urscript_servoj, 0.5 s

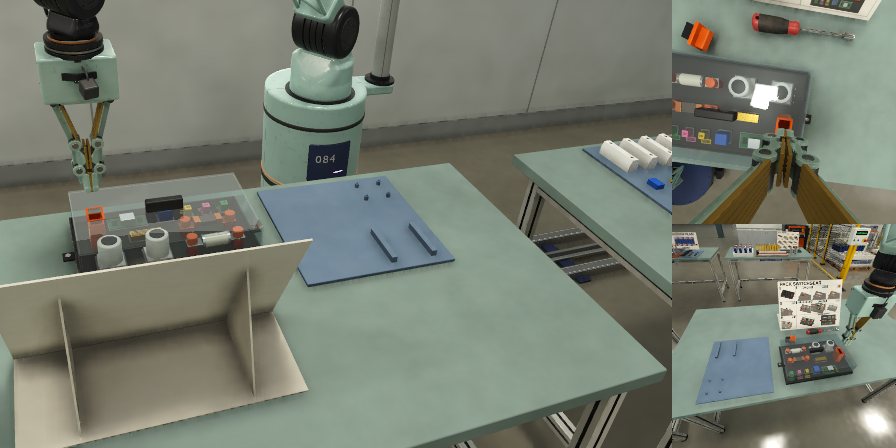R joints 52 37 88 0 55 -52, 545 -660 958, 0 0 -100, 0 -100 0, 0. Torso joints 5. Base. Camera 1671 -719 1617, -74 37 -56, 38 92 10
servoj([0.9076, 0.6401, 1.5365, -0.0010, 0.9630, -0.9085])
rq_move(255)
set_torso([0.005])
set_base([0.000, 0.000, 0.0000])

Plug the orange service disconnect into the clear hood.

servoj([0.7848, 0.6092, 1.6328, -0.0627, 0.8572, -0.6419])
rq_move(199)
set_base([0.000, 0.000, -0.0001])
